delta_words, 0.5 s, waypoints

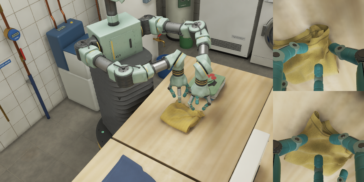R 140 1024 1104, 4 99 -11, 82 -9 -56, 45, tips 0 -30 146, 26 15 146, -26 15 147. L 227 1023 1023, -5 100 -6, 84 1 -54, 44, tips 0 30 146, 26 -15 147, -26 -15 147. Base. Camera 1900, -6 65 75, 100 9 0

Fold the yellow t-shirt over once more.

R up 5 near 1 ccw 1 open 14t500490500i509505500m491505500 L right 1 up 5 away 2 tipaway 0 open 9t500506500i506497500m495497500 B500500500
